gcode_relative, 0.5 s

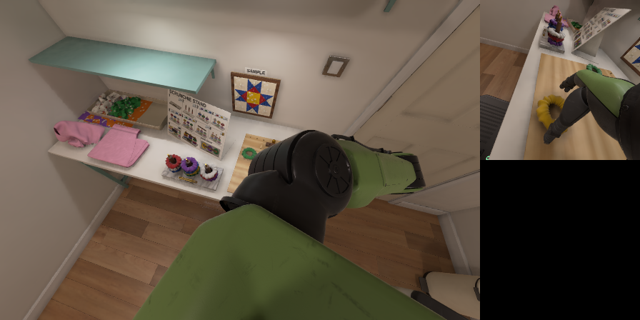R 53 -392 808, 2 23 -97, 100 -9 0, 96, tips 15 -12 123, 24 106 124, 6 106 125, -10 40 66. Base. Head -58 60. Camera 85 -57 1611, 26 -42 -87, -85 -53 0

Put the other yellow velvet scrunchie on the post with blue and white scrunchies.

G91 G1 X-0.6 Y0.3 Z-17.4 A0.1 B-0.1 C-4.6 S95.9
